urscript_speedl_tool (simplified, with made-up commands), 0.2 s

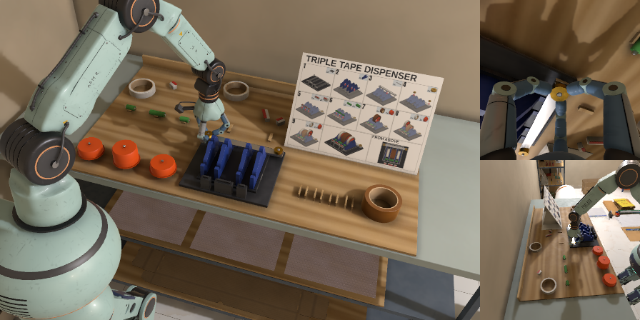R -66 991 1145, -1 100 0, 36 0 93, 24, tips 0 -22 132, 18 10 132, -14 10 133. Base. Camera 1035, 2 69 72, 100 -3 0

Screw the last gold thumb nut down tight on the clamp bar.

speedl(in_tool([-0.002, 0.001, 0.002, 0.02, -0.03, 2.11]), a=5)
rq_move(243)
set_thumb([0.000, 0.029, -0.015])
set_index([-0.037, -0.019, -0.025])
set_middle([0.037, -0.020, -0.026])
set_base([0.000, 0.000, 0.00])
